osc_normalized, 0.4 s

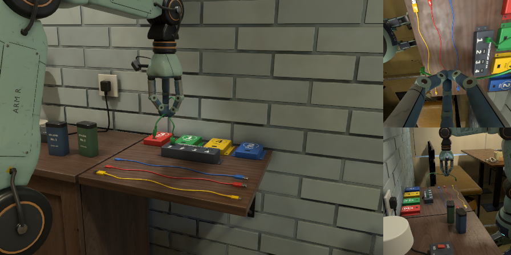R 398 -148 973, 0 0 -100, 72 -70 0, 0, tips 0 -5 149, 4 4 149, -12 7 147. Base. Camera -418 -411 1159, 94 22 -26, 23 -97 1

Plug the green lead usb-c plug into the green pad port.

[-0.183, 0.133, -0.235, -0.002, 0.001, -0.130, 1.00, 0.000, 0.000, 0.000, 0.000, 0.000, 0.000, 0.000, 0.000, 0.000, 0.000, 0.000, 0.000]
